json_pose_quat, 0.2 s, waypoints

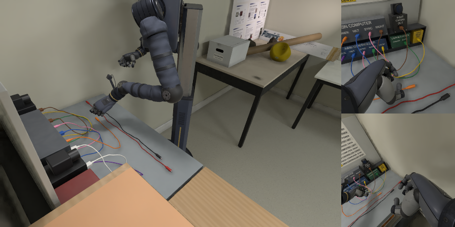R 281 -122 223, 3 85 -53, 100 -4 0, 15, tips 17 25 106, 18 68 107, 6 44 74, -10 40 66, -21 39 59. L 356 204 91, 40 -31 -86, -61 -79 0, 10, tips 17 -29 106, 18 -65 108, 6 -43 74, -10 -40 66, -22 -39 60. Base. Camera -91 1106 786, 4 -81 -59, -99 -9 6
{"right": {"position": [0.281, -0.122, 0.223], "rotation": [0.335, -0.631, -0.608, -0.348], "gripper": 0.015, "thumb": [0.017, 0.025, 0.106], "index": [0.018, 0.068, 0.107], "middle": [0.006, 0.044, 0.074], "ring": [-0.010, 0.040, 0.066], "little": [-0.021, 0.039, 0.059]}, "left": {"position": [0.356, 0.204, 0.091], "rotation": [0.083, 0.913, -0.313, 0.247], "gripper": 0.010, "thumb": [0.017, -0.029, 0.106], "index": [0.018, -0.065, 0.108], "middle": [0.006, -0.043, 0.074], "ring": [-0.010, -0.040, 0.066], "little": [-0.022, -0.039, 0.060]}, "base": [0.000, 0.000, 0.000]}

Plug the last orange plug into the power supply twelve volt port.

{"right": {"rotation": [0.334, -0.630, -0.608, -0.349], "thumb": [0.018, 0.025, 0.107], "middle": [0.006, 0.043, 0.073], "little": [-0.022, 0.039, 0.059]}, "left": {"position": [0.376, 0.185, 0.069], "rotation": [0.086, 0.912, -0.316, 0.248], "thumb": [0.017, -0.029, 0.107]}, "base": [0.000, 0.000, -0.001]}
